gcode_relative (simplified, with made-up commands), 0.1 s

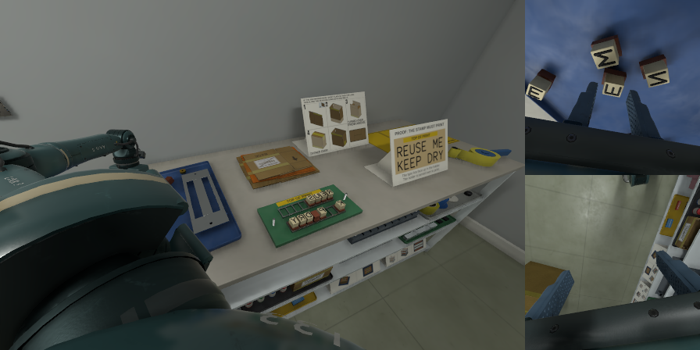R 306 -329 1148, 0 0 -100, 0 100 0, 110. L 105 709 912, -20 -14 -97, 58 -81 0, 40. Base. Head 44 38. Camera 91 60 1369, 57 55 -61, 70 -72 0

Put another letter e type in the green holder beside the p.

T2 G91 G1 X0.2 Y-0.6 Z-4.2
